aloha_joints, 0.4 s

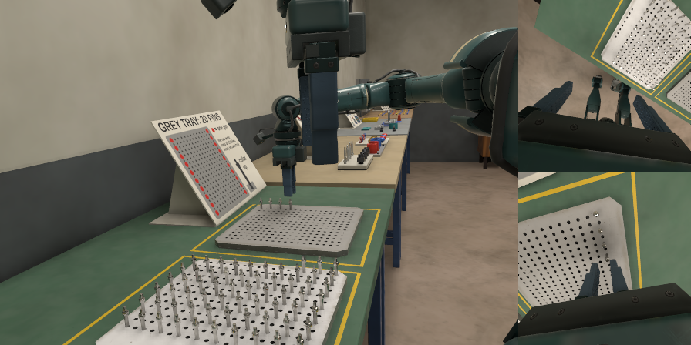R joints 82 82 -86 93 -91 86 -151, 410 -498 66, 0 0 -100, -32 -95 0, 20. L joints 112 37 -84 106 -68 103 -108, 397 126 268, 0 0 -100, 0 -100 0, 110. Torso joints 379. Base. Camera 436 520 319, 5 -98 -19, -100 -4 -7
[1.952, 0.638, -1.472, 1.842, -1.181, 1.792, -1.877, 1.00, 1.426, 1.433, -1.502, 1.620, -1.596, 1.497, -2.628, 0.19, 0.379, 0.000, 0.000, 0.000]

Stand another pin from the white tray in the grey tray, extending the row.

[1.950, 0.638, -1.473, 1.843, -1.183, 1.791, -1.877, 1.00, 1.483, 1.367, -1.548, 1.821, -1.605, 1.514, -2.363, 0.19, 0.380, 0.000, 0.000, 0.000]
